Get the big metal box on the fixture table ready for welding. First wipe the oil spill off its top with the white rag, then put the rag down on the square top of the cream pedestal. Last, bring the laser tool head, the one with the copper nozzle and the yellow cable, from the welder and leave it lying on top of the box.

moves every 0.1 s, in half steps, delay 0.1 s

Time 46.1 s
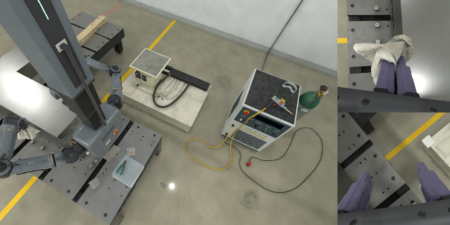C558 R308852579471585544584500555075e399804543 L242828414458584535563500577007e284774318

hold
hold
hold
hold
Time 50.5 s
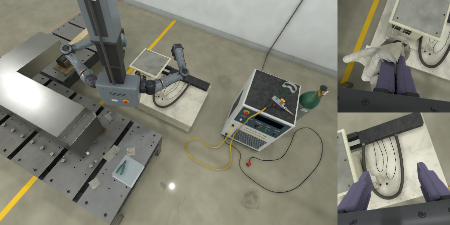C558 R556852644531585543581500441075e553804547 L378828647518584552595500468007e301774568

B547493423
B547493422
B547493423
B546494426
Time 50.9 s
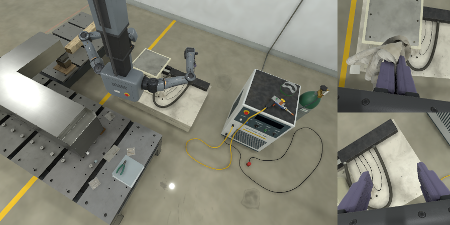C558 R593852627541585534564500424075e567804534 L421828673529584546585500447007e327774614

B543494430
B540494435
B536495441
B532496449
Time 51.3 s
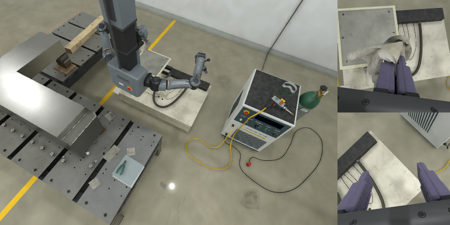C558 R622852606547585525547500412075e577804520 L463828687538584539571500430007e360774650

B527497457
B521498466
B515499475
B509500485
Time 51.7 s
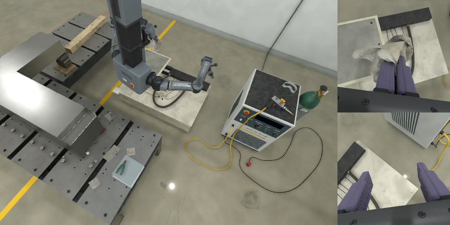C558 R636851591550585519536500407075e581804510 L489828691543584534562500422007e384774669

hold
hold
hold
hold
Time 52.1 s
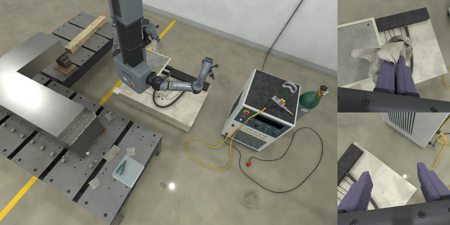C558 R637852589550585518534500406075e581804508 L492828691544584533561500421007e389774672

hold
hold
hold
hold
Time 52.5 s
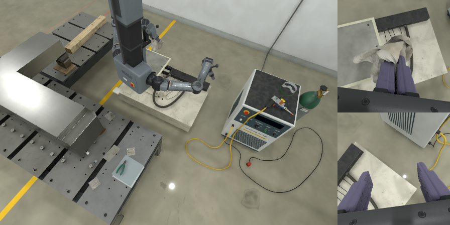C558 R637852589550585518534500406075e581804508 L492828691544584533561499421007e389774672

L492516513500496500500
L480536528500490500500
L468554543500486500500
L463564553500484500500
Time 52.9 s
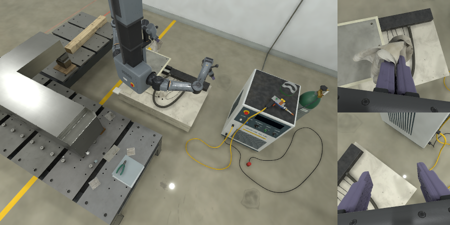C558 R637852589550585518534500406075e581804508 L489833695542584535565500424007e387776673

L459572560500482500500
L459572560500480500500
L459572558500480500500
L459572558502480499500e484528501
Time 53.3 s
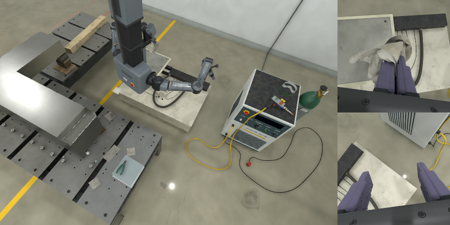C558 R637852589550585518534500406075e581804508 L480849708536584540575499434007e382785674

L459572558502480499500e485524501
L459572558500480500500
L460572556500482500500
L461574553500482500500
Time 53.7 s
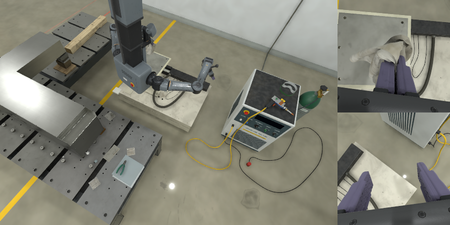C558 R637852589550585518534500406075e581804508 L470866721529584545584500446007e379791674

L464578550500482500500
L467580547502486499500
L474580541502488499500
L476582536500488500500e520526508
